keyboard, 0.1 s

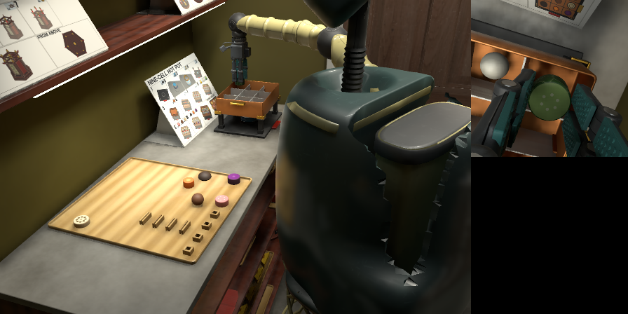R 0 641 1949, 0 100 0, 35 0 94, 40. Base. Camera 828, -1 47 88, 100 3 0

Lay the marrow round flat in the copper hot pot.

> f12 x3
